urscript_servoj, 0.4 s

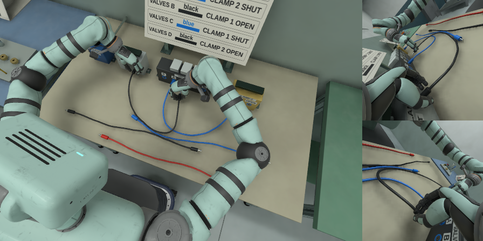R joints 91 53 -55 85 143 -94 -24, 559 -92 45, 0 0 -100, -21 98 0, 8, tips 13 27 104, 20 48 105, 6 48 105. L joints 92 54 -57 72 142 -93 -27, 616 134 45, 0 0 -100, 2 100 0, 25, tips 13 -21 105, 20 -58 105, 5 -58 105. Torso joints 128. Base. Camera 228 -218 687, 35 12 -93, 33 -94 0
servoj([1.5844, 0.9304, -0.9602, 1.4811, 2.4909, -1.6362, -0.4158]) # right
rq_move(229) # right
set_thumb([0.013, 0.027, 0.104]) # right
set_index([0.020, 0.048, 0.105]) # right
set_middle([0.006, 0.048, 0.105]) # right
servoj([1.6122, 0.9408, -0.9900, 1.2624, 2.4840, -1.6213, -0.4632]) # left
rq_move(176) # left
set_thumb([0.013, -0.021, 0.105]) # left
set_index([0.020, -0.058, 0.105]) # left
set_middle([0.005, -0.058, 0.105]) # left
set_torso([0.128])
set_base([0.000, 0.000, 0.0000])

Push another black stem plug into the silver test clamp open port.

servoj([1.5779, 0.9628, -0.9668, 1.5474, 2.3608, -1.4925, -0.2702]) # right
rq_move(255) # right
set_thumb([0.016, 0.050, 0.095]) # right
set_index([0.018, 0.039, 0.101]) # right
set_middle([0.005, 0.036, 0.099]) # right
rq_move(177) # left
set_thumb([0.013, -0.020, 0.104]) # left
set_index([0.020, -0.059, 0.105]) # left
set_middle([0.005, -0.058, 0.106]) # left
